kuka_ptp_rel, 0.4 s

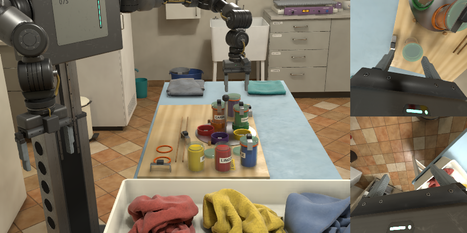R joints -59 139 30 105 -47 13 147, 499 -397 1067, 0 0 -100, 0 100 0, 110. L joints 83 76 -102 100 -71 -5 -112, 399 548 985, 0 0 -100, -71 -70 0, 72. Torso joints 885. Base. Camera 1371 -865 1522, -64 68 -36, 74 68 -4

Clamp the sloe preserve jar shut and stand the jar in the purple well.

R: PTP_REL {A1 -0.11, A2 -0.12, A3 -0.04, A4 0.10, A5 0.10, A6 -0.22, A7 -0.02}
L: PTP_REL {A1 0.34, A2 -3.43, A3 -2.75, A4 -13.65, A5 2.98, A6 4.42, A7 -9.76}
L: GRIP(35.2)
SET_torso({t1 1.5})
